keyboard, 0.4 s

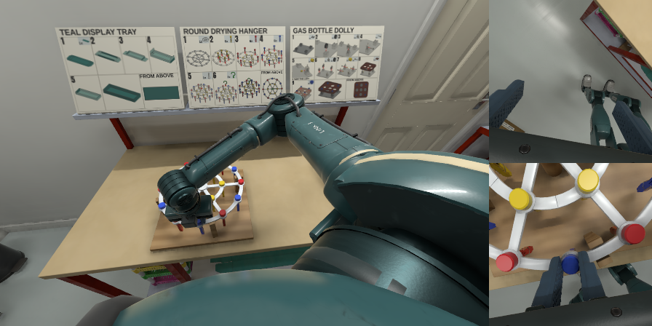R -143 467 260, -2 98 20, 99 0 12, 20. L -545 250 -27, 0 100 0, 79 0 61, 110. Base. Head -37 42. Camera 1411, 0 67 75, 100 0 0

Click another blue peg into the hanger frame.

R> f3 z11
